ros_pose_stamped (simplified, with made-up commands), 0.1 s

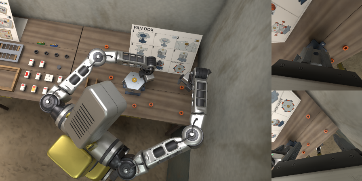R 562 -233 240, 0 0 -100, -9 -100 0, 110. L 513 17 98, -9 6 -99, -52 -86 0, 28. Base. Camera 54 -214 1353, 28 17 -95, 61 -79 4
right_pose: {position: {x: 0.5625, y: -0.2335, z: 0.2398}, orientation: {x: -0.999, y: 0.043, z: 0.001, w: 0.001}}
right_gripper: {position: 0.1100}
left_pose: {position: {x: 0.5128, y: 0.0175, z: 0.0976}, orientation: {x: -0.962, y: 0.267, z: 0.053, w: 0.014}}
left_gripper: {position: 0.0279}
base: {forward: 0.0000, left: 0.0000, turn_left: 0.000}

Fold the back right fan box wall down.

right_pose: {position: {x: 0.5612, y: -0.2323, z: 0.2412}, orientation: {x: -0.999, y: 0.043, z: 0.001, w: 0.000}}
left_pose: {position: {x: 0.5070, y: 0.0217, z: 0.0971}, orientation: {x: -0.960, y: 0.270, z: 0.067, w: 0.018}}
base: {forward: -0.0002, left: 0.0001, turn_left: 0.000}
